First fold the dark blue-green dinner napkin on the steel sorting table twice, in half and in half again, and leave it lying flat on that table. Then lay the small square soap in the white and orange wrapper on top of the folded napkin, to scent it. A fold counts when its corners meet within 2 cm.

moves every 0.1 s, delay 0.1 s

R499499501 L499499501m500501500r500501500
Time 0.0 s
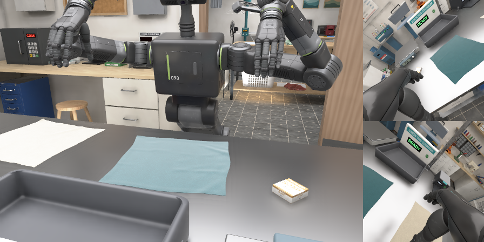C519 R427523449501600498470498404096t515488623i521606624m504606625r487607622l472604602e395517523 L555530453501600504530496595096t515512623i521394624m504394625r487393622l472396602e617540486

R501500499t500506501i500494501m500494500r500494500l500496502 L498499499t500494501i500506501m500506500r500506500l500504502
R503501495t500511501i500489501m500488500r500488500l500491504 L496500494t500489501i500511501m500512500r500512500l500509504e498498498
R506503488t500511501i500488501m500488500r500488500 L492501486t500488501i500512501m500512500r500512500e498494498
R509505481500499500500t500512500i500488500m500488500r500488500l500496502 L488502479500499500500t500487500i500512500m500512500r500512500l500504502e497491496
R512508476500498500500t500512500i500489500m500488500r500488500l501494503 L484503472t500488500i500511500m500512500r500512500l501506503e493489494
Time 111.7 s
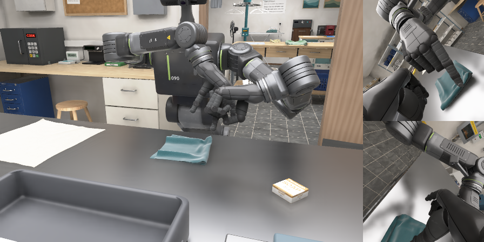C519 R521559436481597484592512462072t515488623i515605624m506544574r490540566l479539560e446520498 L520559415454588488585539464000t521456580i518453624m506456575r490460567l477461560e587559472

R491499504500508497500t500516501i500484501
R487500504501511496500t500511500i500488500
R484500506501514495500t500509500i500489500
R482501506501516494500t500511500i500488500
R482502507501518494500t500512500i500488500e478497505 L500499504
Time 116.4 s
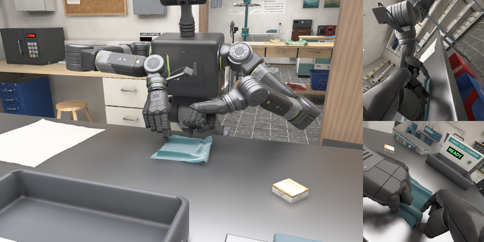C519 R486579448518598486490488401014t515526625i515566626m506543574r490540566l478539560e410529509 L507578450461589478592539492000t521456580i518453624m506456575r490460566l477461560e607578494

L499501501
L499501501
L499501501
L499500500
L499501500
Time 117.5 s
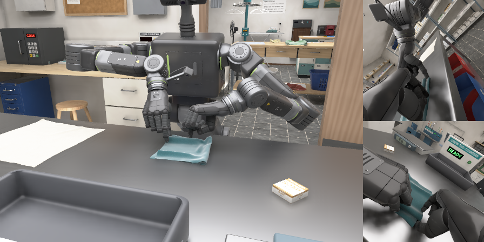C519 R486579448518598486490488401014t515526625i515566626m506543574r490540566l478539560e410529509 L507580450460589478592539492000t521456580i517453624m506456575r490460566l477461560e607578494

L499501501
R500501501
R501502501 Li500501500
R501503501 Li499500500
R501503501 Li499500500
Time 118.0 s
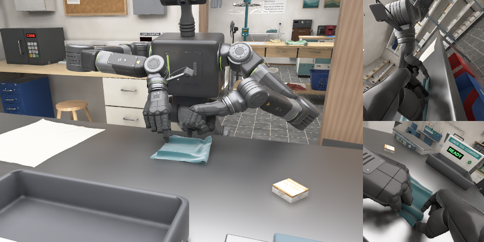C519 R487580448518597486490488401013t514527625i515566626m506543574r490540566l478539560e410529508 L507580450460589478592539492000t521456580i517451625m506456575r490460566l477461560e607578494

Rt501500500 Li499500500
R500502501 Li500501500
R500501501t502500500
hold
R499500501
R499500501t502499500
Rt502499500
Rt502499500
hold
Li500501500
Li500502499
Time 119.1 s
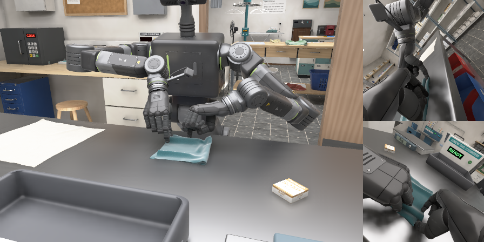C519 R487580448518598487490488401013t516527624i515566626m506543574r490540566l478539560e410529508 L507580450460589478592539492000t521456580i517451625m506456575r490460566l477461560e607578494

R500500501501500500500
R499500500503500500500 Li500501500
R499500500504500499500 L500501501
R499499500505500499500t500498501 Li500499500
R499499500504500499500
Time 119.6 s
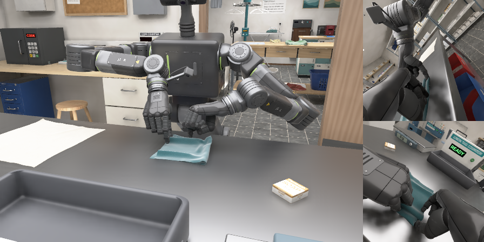C519 R487580448518598492490494401013t516527624i515567626m506543574r490540566l478539560e411529508 L507580450460589478592539492000t521456580i517453624m506456575r490460566l477461560e607578494

Li500499500
R500500501t499501500
Li499498501
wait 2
R499500501t500505500i500496500
Rt500506500i501494500
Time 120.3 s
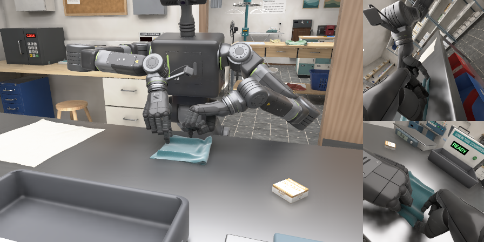C519 R487580448519598494490495401012t515528625i515566626m506543574r490540566l478539560e411529508 L507580450460589478592539492000t521456580i517452624m506456575r490460566l477461560e607578494

Rt500506500
Rt500506500i501494500
Rt500505500i500494500
Rt500506500i500494500
Rt499506500i500494500
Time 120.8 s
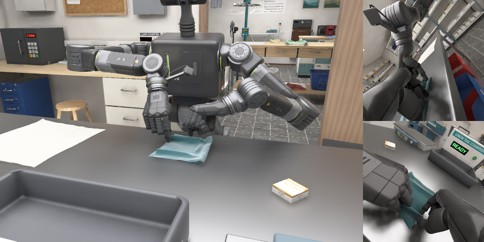C519 R487580448519598494490495401000t515536625i516557626m506543574r490540566l478539560e411529508 L507580450460589478592539492000t521456580i517452624m506456575r490460566l477461560e607578494

Rt500506499i501494499
Rt500507499i501493498
Rt500507499
Rt500506498i501493498
Rt501514495i503485495m500500497r500500498l501500498 Li500498500
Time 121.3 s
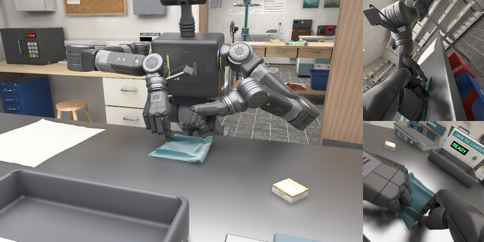C519 R487580448519598494490495401000t515540625i516555626m506543574r490540566l478539560e411529508 L507580450460589478592539492000t521456580i517452624m506456575r490460566l477461560e607578494

Rt502521491i504478491r500500497l501500497
Rt502523490i504477490m500500497r500500497
Rm500500497r500500497l501500497 Li499497501
Rm500500497r500500497 Li499496501
Rm500500497r500500497l500500498 Li499497501
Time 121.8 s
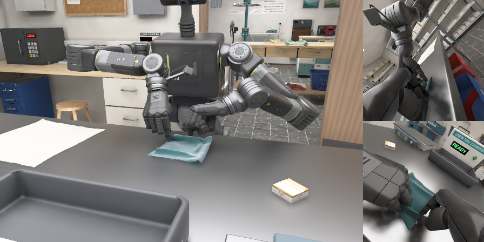C519 R487580448519598494490495401000t515540625i516553626m506543570r490540562l479539556e411529508 L507580450460589478592539492000t521456580i517452625m506456575r490460566l477461560e607578494

R499498501m500500497r500500497l500500498
R499497501m500500497l500501498
R499496501m500500497r500501497l500501498
R499495501m500500497l500501498
R500494501m500501498 Li500501499
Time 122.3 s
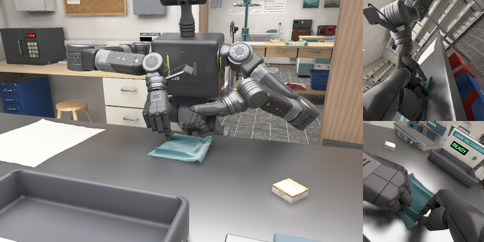C519 R487579448519598494490496401000t515540625i516553626m506544565r490540558l478540552e411528508 L507580450460589478592539492000t521456580i517450625m506456575r490460566l477461560e607578494

R500494500m500501498r500501499l500501499
R500494500m500501499l500501499 Li500502499
R499494501r500502499
R500495502 Li500502500
Li500503499
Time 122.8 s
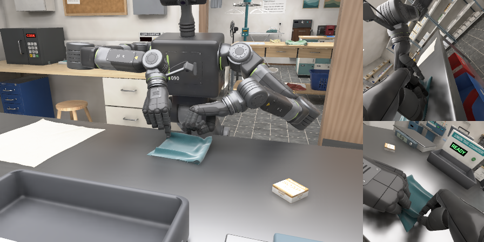C519 R487577447519598494490496401000t515540625i516553626m506545563r490542556l478542551e411527508 L507580450460589478592539492000t521456580i517450625m506456575r490460566l477461560e607578494

L499501501i500504499
hold
hold
Li500503499
hold
hold
R499499501
hold
hold
L500501501
Li500503499
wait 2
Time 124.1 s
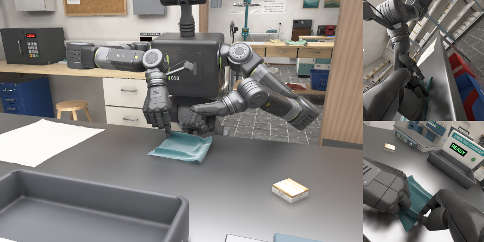C519 R487577448519598494490496401000t515540625i516553626m506545563r490543556l478542551e411527508 L507580450460589478592539492000t521456580i517452625m506456575r490460566l477461560e607578494

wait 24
R501499501
R502499501
R503499501
R504498501
R505498502
R505499502 Li500502499
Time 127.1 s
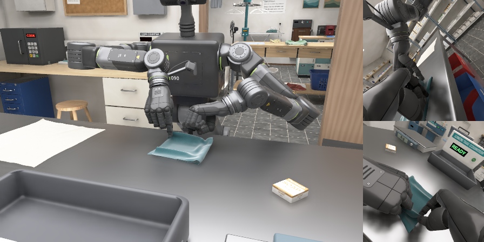C519 R489576448519598494490496401000t515540625i516553626m506545563r490543556l478542551e413527507 L507580450460589478592539492000t521456580i517452625m506456575r490460566l477461560e607578494

R505499502
R504499501
R504499501
R504499501
R504499501
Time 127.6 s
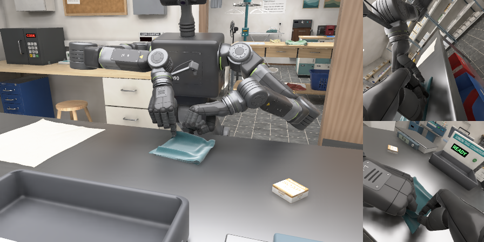C519 R491576448519598494490496401000t515540625i516553626m506545563r490543556l478542551e415527506 L507580449460589478592539492000t521456580i518454624m506456575r490460566l477461560e607578494

R503499501
Li500499500
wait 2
R499499502500501500500
R498499503499502500500
R498500504499503500500 Li500498500
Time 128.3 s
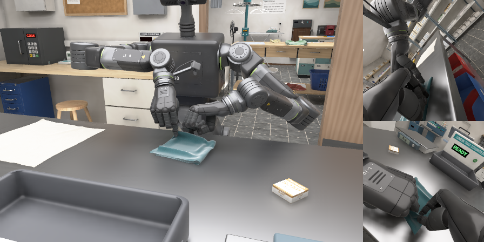C519 R492576448519598494490496401000t515540625i516553626m506545563r490543556l478542551e415527506 L507580449460589478592539492000t521456580i518454624m506456575r490460566l477461560e607578494

R497500505499504500500
R497500505499504501500 Li499498500
R497501505499504501500 Li499497501
R499501504499503500500 Li499496501
R499502503499503500500 Li499496501
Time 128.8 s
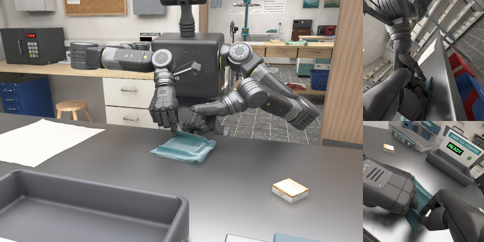C519 R491577450517598491483494402000t515540625i516553626m506545563r490543556l478542551e415527506 L507580450460589478592539492000t521456580i517454624m506456575r490460566l477461560e607578494

R499502502498504500500 Li499495501
R499503502499504500500
R499503502499503500500e503498498 Li499494501
R499502501499502500500e503498499 Li499494501
R500500501 Li499493501
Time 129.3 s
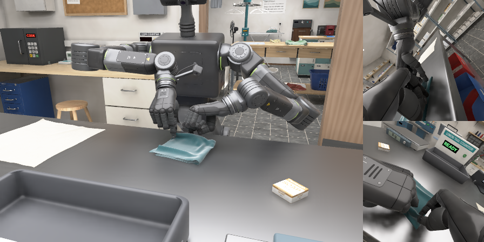C519 R491579451517598488477492403000t515540625i516553626m506545563r490543556l478542551e416528505 L507580450460589478592539492000t521456580i517452624m506456575r490460566l477461560e607578494

L499500501
Li499494501
L499501501i499495501
hold
Li499494501
hold
Rt502520492i504480492m500500501
R499499502t501509496i501491496m500499505r499499502l501498502
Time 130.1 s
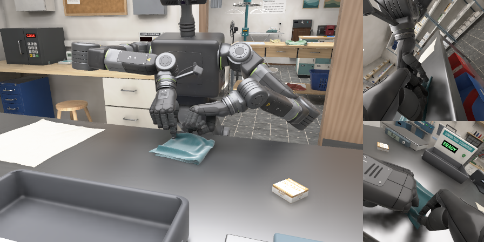C519 R491579451517598487477491403000t515540625i516553626m506545563r490543556l478542551e416527505 L507580449460589478592539492000t521456580i517449625m506456575r490460566l477461560e607578494

R499499503t500497499i499505500m500499509r500498505l500499505 L499500502
R500499503t500493499i499510500m500501507r500498509l500498505
R500498503t500492500i499509500m500500503 L499501501i499497500
Rt500495501i499505500m500500502l500500502
Ri500501500l501500502 L499500501i499496501
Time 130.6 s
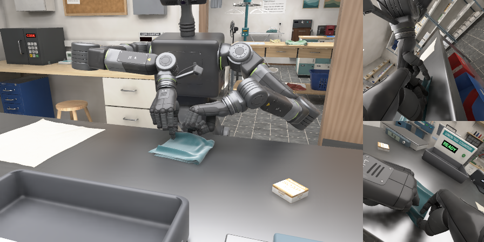C519 R491579451517598487477491403005t515533624i516561626m506544572r490540565l478539556e416527505 L507580449460589478592539492000t521456580i517449625m506456575r490460566l477461560e607578494

Rm500500502r500500501
Rt500501500l500500502 Li500497500
Rm500499501l500500502 L499501501i500499500
hold
L500500502
R499498501 L500499503
R498495501 L500497504i500499500
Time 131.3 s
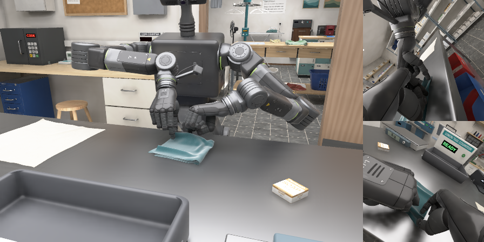C519 R491579451517598487477491403005t515533625i516561626m506543574r490540566l479539560e416527505 L507580449460589478592539492000t521456580i517449625m506456575r490460566l477461560e607578494

R497492502 L501494506
R496490502 L501491507
R496490501 L501489505i500499500
R495490500 L500488502i500499500
R495490500 L500488501i500499500
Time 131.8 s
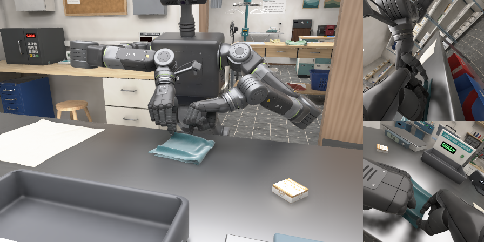C519 R490575452517598487477491403005t515533625i516561626m506543574r490540566l479539560e415526506 L507577452461589478592539492000t521456580i517453624m506456575r490460566l477461560e608577494

R496490500 L500488501i500499500
R496490499 L501488501i500499500
R496490498 L501489501i500499500
R496492499 L501490500i500499500
R497494499 L500492500
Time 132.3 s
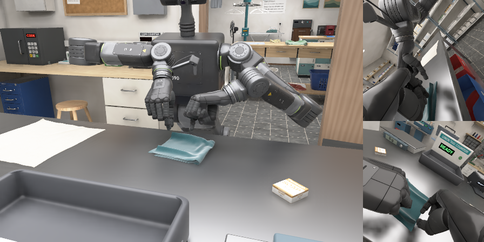C519 R488570450517598487477491403005t515533625i516561626m506543574r490540566l479539560e414523507 L508571452461589478592539492000t521456580i518455624m506456575r490460566l477461560e608575492

R498496500 Li500499500
hold
hold
R499500499500502500500t500498500i499502500 L499499500i500499500
R498501497501504499500t500492500i499507500 L499500498
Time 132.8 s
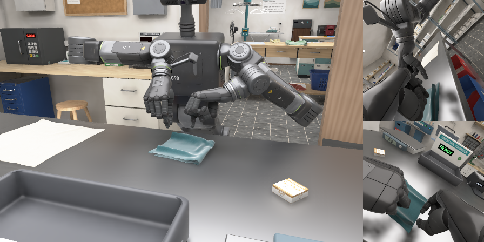C519 R487569450516598487476491403005t515532625i515562626m506543574r490540566l479539560e414523507 L508570451461589478592539492000t521456580i518455623m506456575r490460566l477461560e608574492

R497502494501505499500t500487500i499512500 L499500496
R496502491502506499500t500484500i500516500 L499501495
R496502490502507498500t500483500i500517500e507499496 L498500495
R497502490502507498500t500483500i500517500 L499500495
R496502491501507498500 L499500494
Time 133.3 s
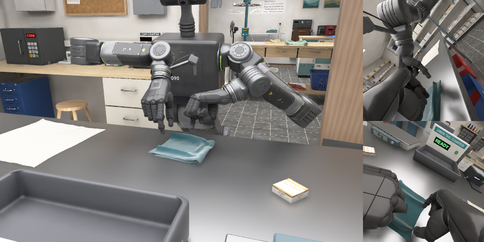C519 R486571445518598489465495406040t515509625i515585626m506543574r490540566l479539560e416523506 L508571448461589479592539492000t521457580i518455623m506456575r490460566l477461560e606575491

R496502491501507498500t500494499 L499501494
R496503491502508498500 L498501495
R497503491502507499500 L498501495
R497502493501506499500t500499500 L498500496
R498502496501504499500 L499501498
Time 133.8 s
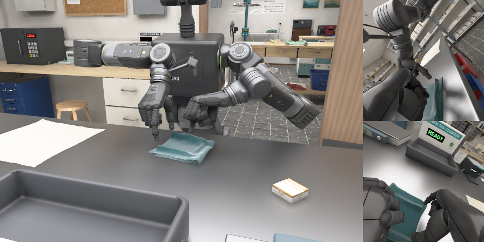C519 R485573441519598489455499411049t515503624i515590626m506543574r490540566l479539560e419525504 L507572445461589479592539492000t521457580i518455623m506456575r490460566l477461560e605575490

R500506502500502499500 L500505500
R502509507 L500509502
R503508510 L500508506
R503504510 L500505509
R503504510 L501504510
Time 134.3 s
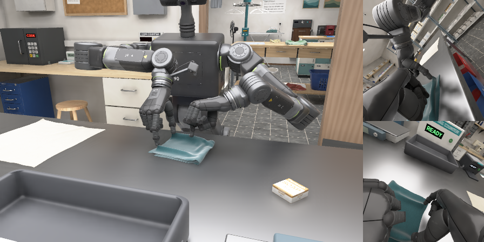C519 R486577442520597489452500412049t515503624i515590626m506543574r490540566l479539560e420527504 L507575446461589478592539492000t521457580i518455623m506456575r490460566l477461560e605577491

R503506509 L501505509
R502506505 L500505506
R501505503 L499505503
hold
R500500501
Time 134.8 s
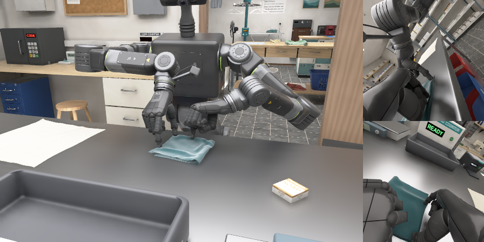C519 R487580445519597489452500412049t515503624i515590626m506543574r490540566l479539560e420529503 L508578448461589478592539492000t521457580i518455623m506456575r490460566l477461560e607578493

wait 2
L500499501
L500500501
R500501501499500501500 L499501501
R500502501 L499502500
R500503502499500501500 L499503500
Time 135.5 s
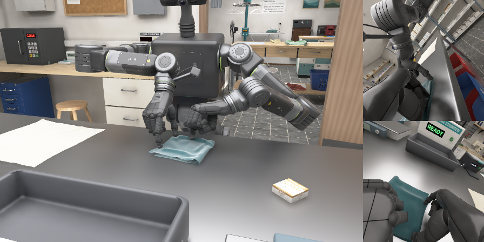C519 R487580445519598488452499412050t515502624i515590626m506543574r490540566l479539560e420529503 L508579448461589478592539492000t521457580i518455623m506456575r490460566l477461560e607578494

R500503502499500500500 L499503500
L499503501
R499502501 Li499499501
Li499498501
Ri500500499 Li499496501
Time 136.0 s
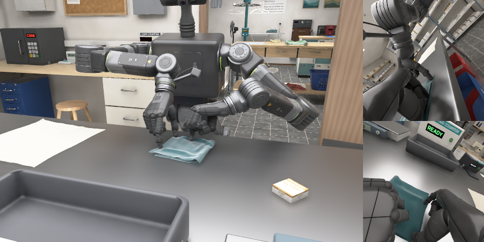C519 R487580445519597487452498412050t515503624i515591626m506543574r490540566l479539560e420529503 L508579448460589478592539492000t521456580i518455624m506456575r490460566l477461560e607578494

Li499495502
hold
Rt500501500
R499501501
Ri500499501
hold
Ri501499501 L499499501i500501500
L500498500
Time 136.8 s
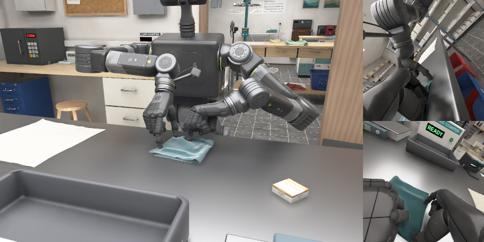C519 R487580445519597488452498412050t515503624i515591626m506543574r490540566l479539560e420529503 L508580448460589478592539492000t521456580i517450625m506456575r490460566l477461560e607578494

L500496500501500500500
Ri500499500 L499491498502501500500i500501500
L498487497503502499500i500501500
L497486493504503499500
L495488489505504499500
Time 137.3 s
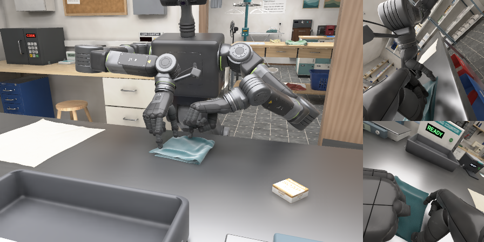C519 R487580445519597487452498412050t515502624i515591626m506543574r490540566l479539560e420529503 L507575446461590483592538491000t521456580i517453624m506456575r490460566l477461560e604577490

L492490484505504499500
L490491481505503499500
L489493479505503499500
L488495480505503499500
Ri499499500 L487497482504504499500
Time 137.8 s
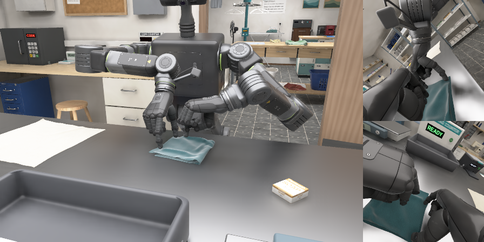C519 R487580445519597487452498412050t515502624i515591626m506543574r490540566l479539560e420529503 L503572436461592495592538489000t521456580i517453624m506456575r490460566l477461560e592574481

L487499484504504499500
L485500485504503499500
Rt500502501 L484500485505503499500
L483501485505503499500
L482502486504503500500
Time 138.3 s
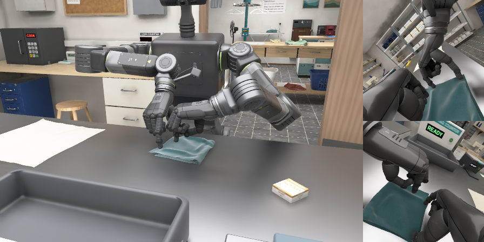C519 R487580445519597487452498412049t515503625i515590626m506543574r490540566l479539560e420529503 L496572428462593505592538486000t521456580i517453624m506456575r490460566l477461560e582571475

L483503487504503500500
Rt500505500i501495500m500500499r500500499l500500499 L484503488505503499500
Rt500511500i501489500m500500497r500500497l500500497 L485504489505503499500
Rt500515500i501485500l501500497 L485506491504503499500
Rt500511500i501490500m500500497r500500497l501501497 L488509494503503499500
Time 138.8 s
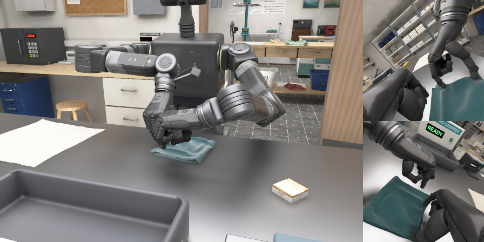C519 R487580445519597488452498412040t516508625i515583626m506543572r490540564l478539558e420529503 L488575422464592515591539484000t521456580i517453624m506456575r490460566l477461560e567565469

Rt499508499i500494499m500500497r500500497l501501498 L491510496503503499500
Rt499506499i500496499m500500497r500500497l500500498 L494508497502502499500
R499501501t499504499m500500497r500500497l500500498 L495505498501501500500
Rm500501498r500501499
R499501501m500501500l500500501 L499499501
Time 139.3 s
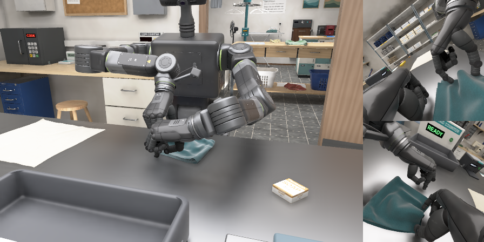C519 R487580445519597488452498412025t516519624i516573625m506543567r490540560l479540554e420529503 L484579419465591521590539482000t521456580i517453624m506456575r490460566l477461560e558562468

Rm500500502r500501502
Rt499500501i499501501m500500503l500500502
Rm500500503r500500502l500500502
Rt499500500i499500500r500500502
R499502501t499501500i500499500m500500502l500499502
Rr500500502
hold
Rt499496500i500504500m500500501
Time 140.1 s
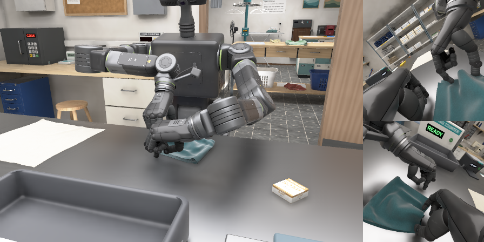C519 R487580445519597487452498412024t516519624i515573625m506544572r490541564l478539558e420529503 L484579419465591520590539482000t521456580i517453624m506456575r490460566l477461560e558562468

Rt499488500i499512500m500500502r500499501l501500501
Rt499483500i500518500m500500502r500499502
Rt499484500i500516500l500500501
Rt499488499i500511499
Rt499492499i500506499
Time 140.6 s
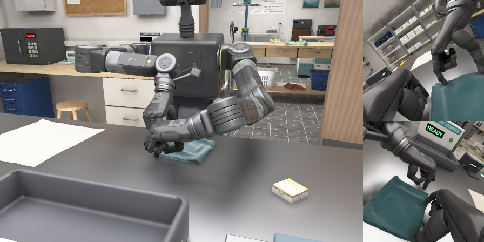C519 R487580445519597487452498412050t515503625i515592625m506544574r491540566l479539559e420529503 L484579419465591521590539482000t521456580i517453624m506456575r490460566l477461560e558562468

hold
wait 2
Rt499499500i500500501
Rt499500500i500499501
Ri500498501
R499500501t500506501i500495501r500500499
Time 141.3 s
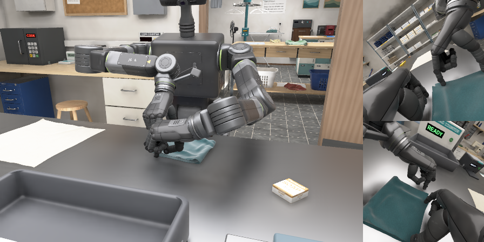C519 R487581445519597487452498412056t515499624i515595625m506544574r491540566l478539559e420529503 L484579419465591520590539482000t521456580i517453624m506456575r490460566l477461560e558562468

Rt500513501i500488501m500500498r500500498l501501498
Rt501520501i501482501m500500497r500500497
Rt500519500i501482500m500500497r500500497l501500497
R500501502t500511499i501490499m500500497r500500497l500500498
Rt500512498i501488497m500500497r500500497l500500498
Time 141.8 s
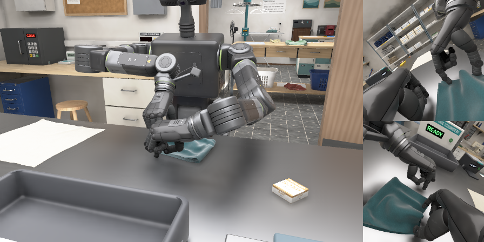C519 R487580445519597487452498412025t516519625i516575626m506544570r491540562l479539556e420529503 L484579419465591521590539482000t521456580i517453624m506456575r490460566l477461560e558562468

Ri500492498m500500497r500500497l500500498
R499500501t499504499i499497499m500500497r499500497l500501498
Rm500500497r499501498
Rt499499501m500500499r499502500
Rt499498501i500502501m500500502r500501501l500500501
Rt497482501i502509502
